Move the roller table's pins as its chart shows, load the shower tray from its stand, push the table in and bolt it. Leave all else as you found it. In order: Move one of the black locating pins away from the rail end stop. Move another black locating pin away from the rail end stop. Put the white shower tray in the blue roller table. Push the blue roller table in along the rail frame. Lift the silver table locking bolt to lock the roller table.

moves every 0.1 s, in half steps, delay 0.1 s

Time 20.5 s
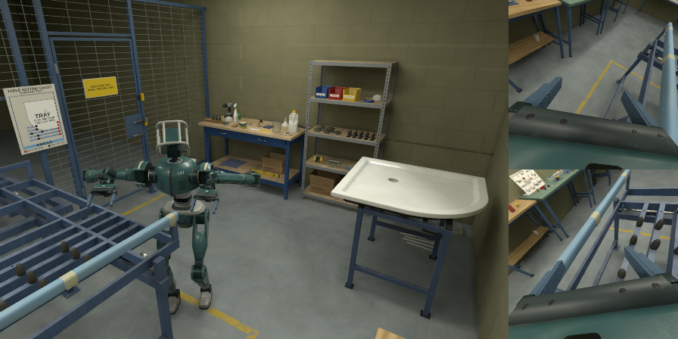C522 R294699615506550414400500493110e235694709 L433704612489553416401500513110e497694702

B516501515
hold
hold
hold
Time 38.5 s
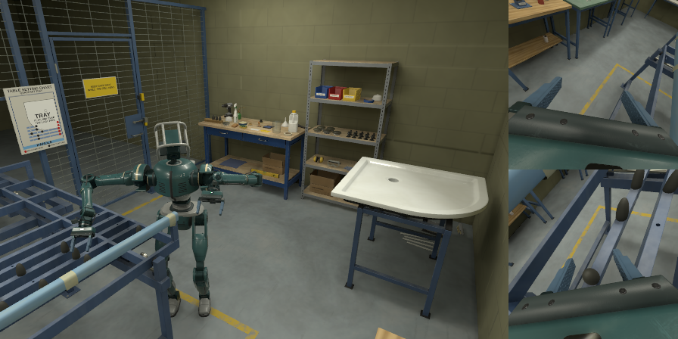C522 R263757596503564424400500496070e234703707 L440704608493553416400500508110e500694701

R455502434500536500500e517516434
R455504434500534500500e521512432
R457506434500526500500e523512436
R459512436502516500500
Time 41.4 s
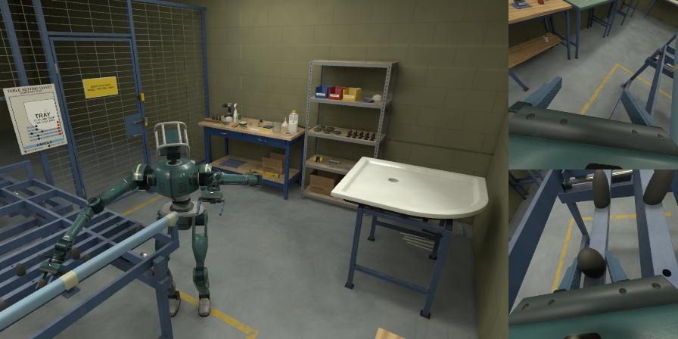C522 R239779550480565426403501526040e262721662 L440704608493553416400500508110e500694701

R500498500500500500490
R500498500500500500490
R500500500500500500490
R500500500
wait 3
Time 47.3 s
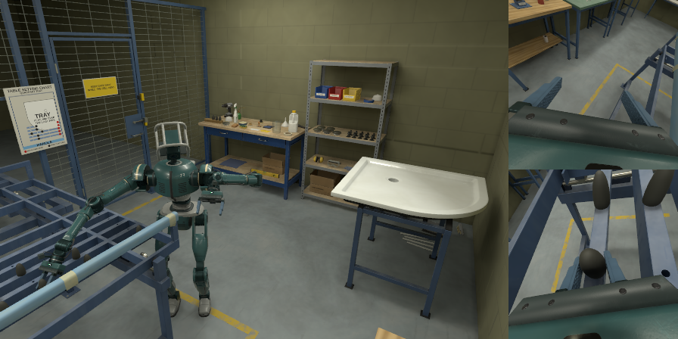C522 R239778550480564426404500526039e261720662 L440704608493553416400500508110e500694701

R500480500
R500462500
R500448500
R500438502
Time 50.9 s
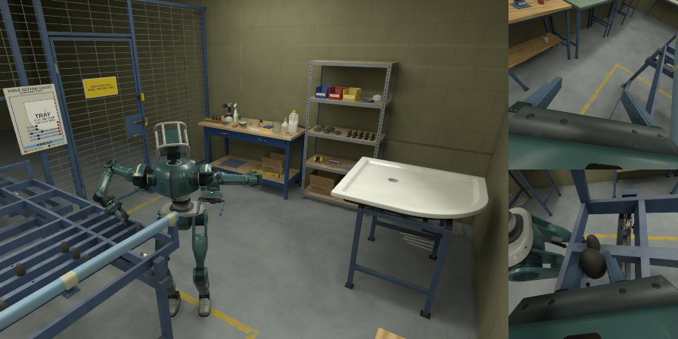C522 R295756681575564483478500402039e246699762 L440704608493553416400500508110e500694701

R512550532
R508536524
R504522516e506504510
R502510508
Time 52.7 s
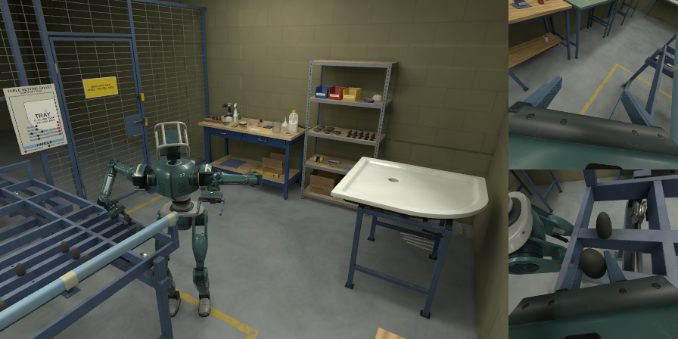C522 R294768691575564484479500402039e250698767 L440704608493553416400500508110e500694701

R494506502
R498510500
R500510500
R500510500
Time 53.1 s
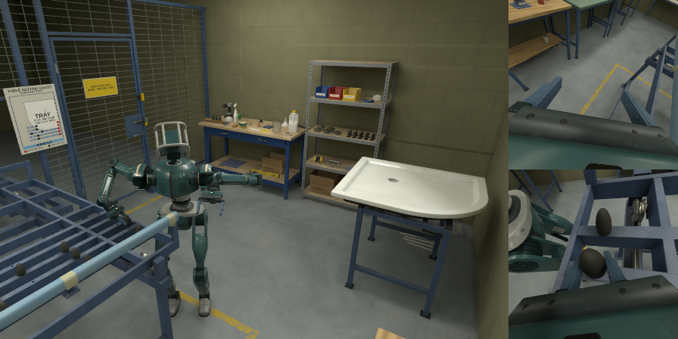C522 R293769692575564484479500402039e250698767 L440704608493553416400500508110e500694701

R500512500
R500512500
R500510500
R500510500
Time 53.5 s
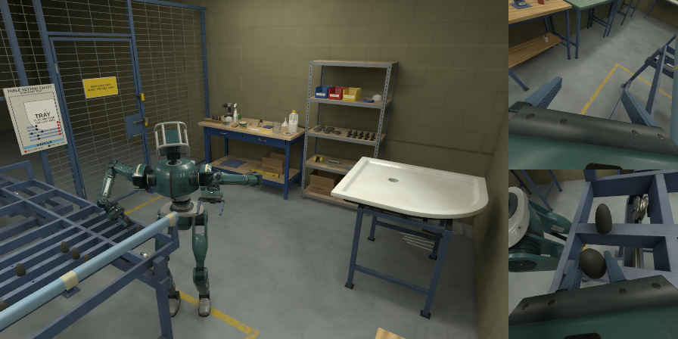C522 R293772692575564484479500402039e249699766 L440704608493553416400500508110e500694701

R500510500
R500510500
R500512500
R500512500
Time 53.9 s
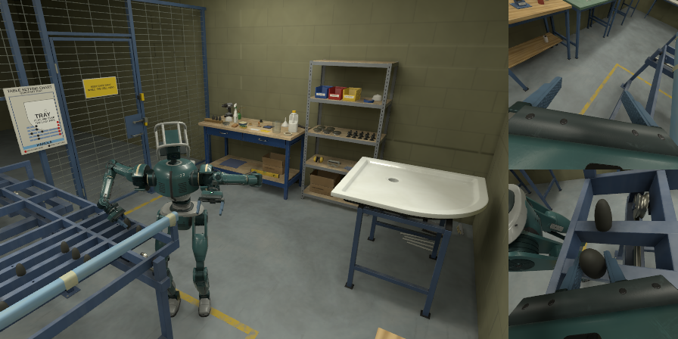C522 R293774692575564484479500402039e248699765 L440704608493553416400500508110e500694701

R500510498
R500510500
R500510500
R500510500
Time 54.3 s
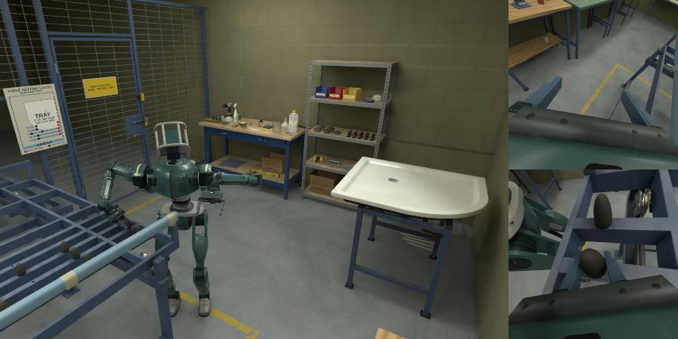C522 R293776692575564484479500402039e247700764 L440704608493553416400500508110e500694701

R500512500
R500512500
R500510500e500510498
R500500500e502502502
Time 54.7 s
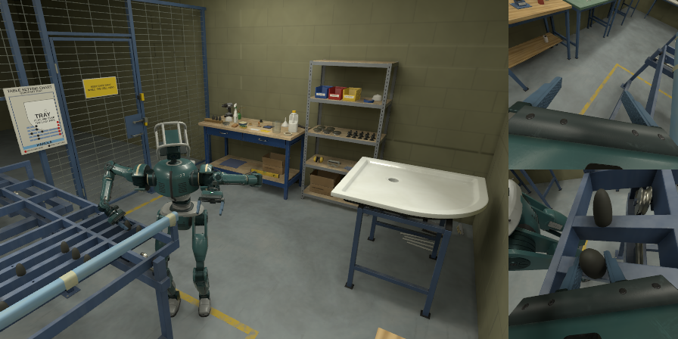C522 R293778692575564485479500402039e247701763 L440704608493553415400500508110e500694701

Re500496502
R500500500
hold
hold
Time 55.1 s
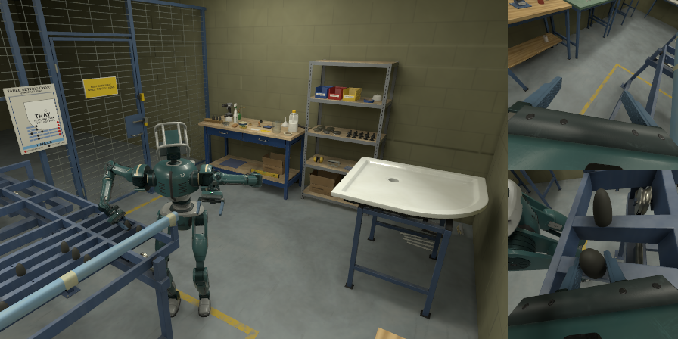C522 R293778692575564484479500402039e247701763 L440704608493553416400500508110e500694701

hold
R498500500500502500523
hold
R500500500
hold
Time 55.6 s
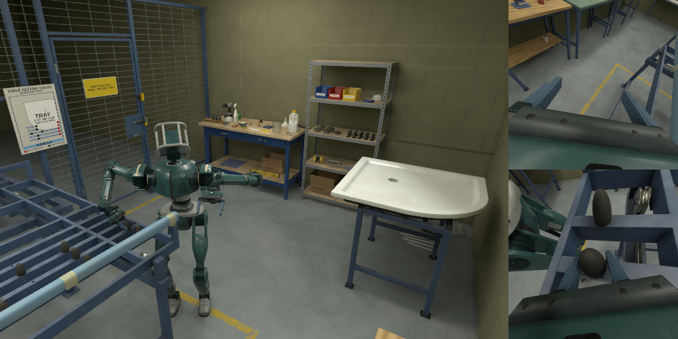C522 R293778692575564484479500402044e247701763 L440704608493553416400500508110e500694701

hold
hold
R500498500
R498492500
R494480502
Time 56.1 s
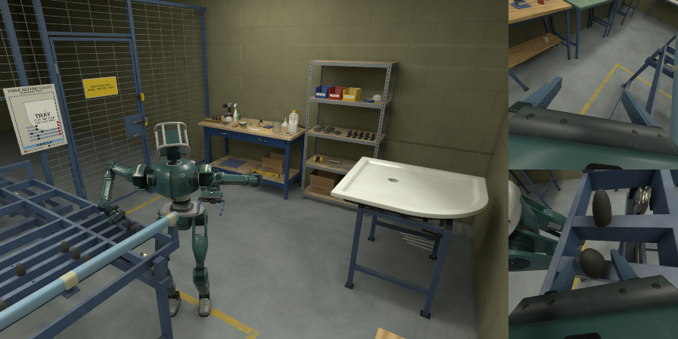C522 R293778692575564484479500402062e247701763 L440704608493553416400500508110e500694701

R490468504500498500503
R486456504500498500505
R484446504
R484440504500500500503
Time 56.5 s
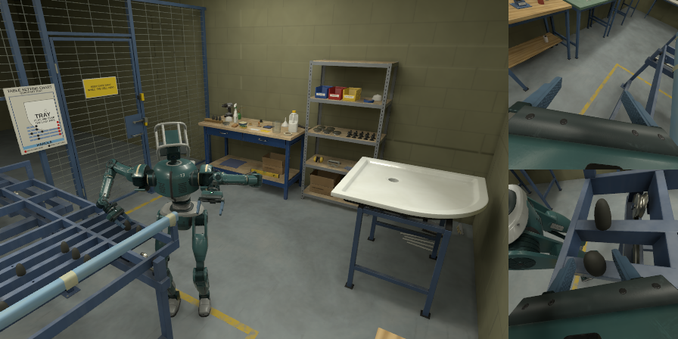C522 R291773692575565484479500402067e249698766 L440704608493553416400500508110e500694701

R486440504
R488448504e520494522
R492462502
R496476500
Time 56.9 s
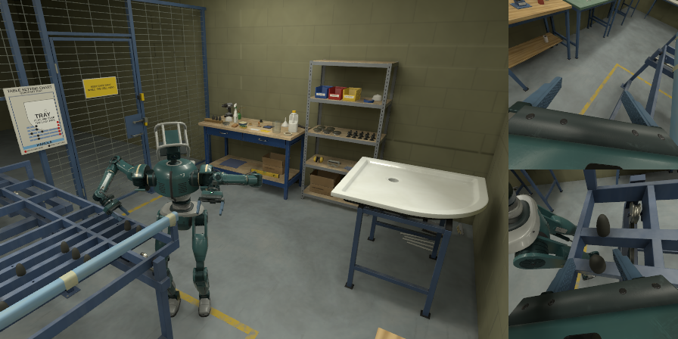C522 R288759693574565484479500402070e254694771 L440704608493553415400500508110e500694701

R498490500
hold
hold
hold
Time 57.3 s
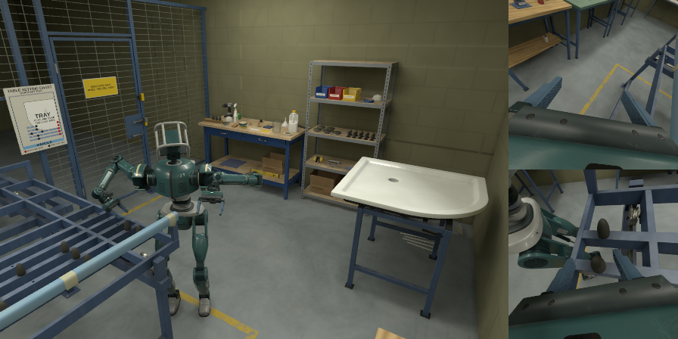C522 R287756693575565484479500402070e255694772 L440704608493553416400500508110e500694701

B499499498
B497495491
B495489481
B491482470
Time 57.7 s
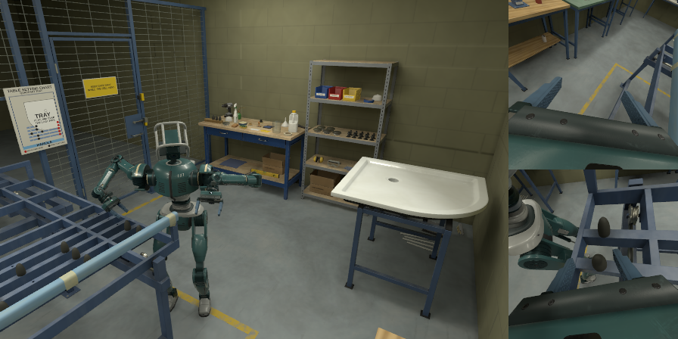C522 R286756694574565483478500402070e254694774 L438704607492553416400500509110e498694700

B488477460
B485473452
B483470446
B482467442
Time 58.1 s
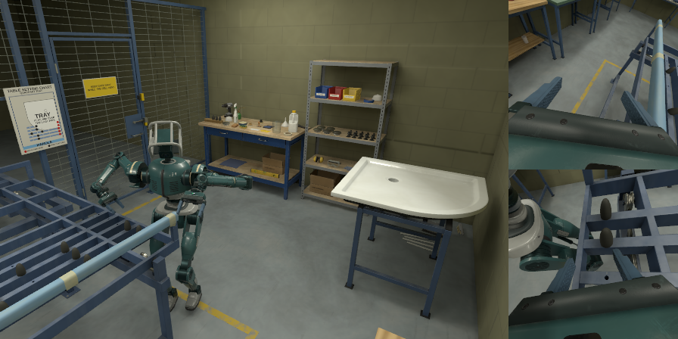C522 R270756712571565473465500406070e250694791 L409704605481553417403500522110e485694690

B482466441
B481466441
B482468442
B483470446
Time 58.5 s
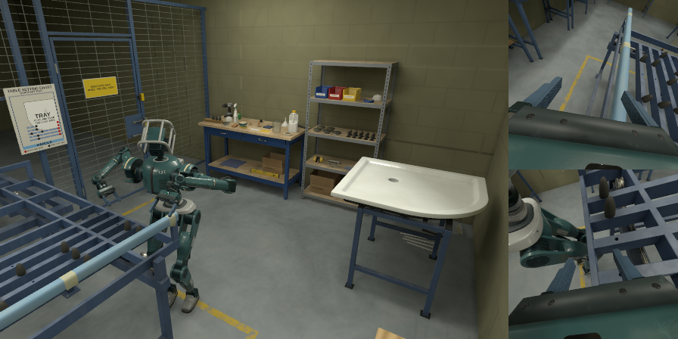C522 R255756734566565462451500413070e248694820 L375704607468553421407500537110e460694678

B485474452
B488477460
B491482469
B494488479
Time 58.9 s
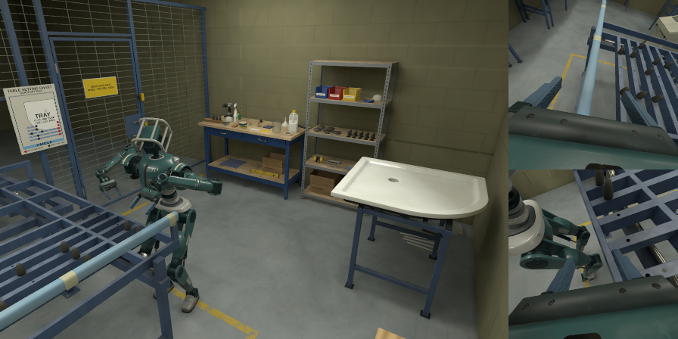C522 R244756760560564452437500422070e251694843 L342704615456553427414500552110e439694671

B497495490
hold
hold
hold
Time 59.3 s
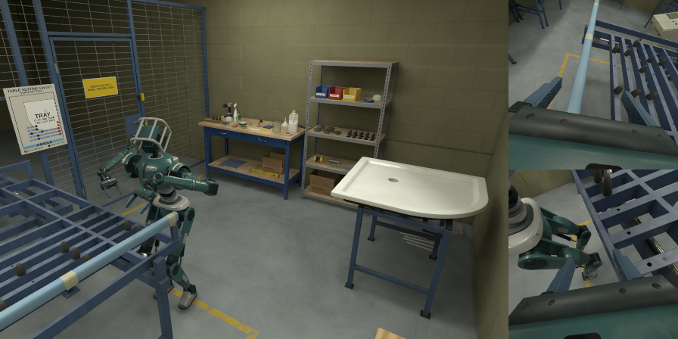C522 R243756764558565451435500424070e252694849 L337704617454553429416500554110e434694670

hold
hold
hold
R498500488500502500500
R494500472500504500500
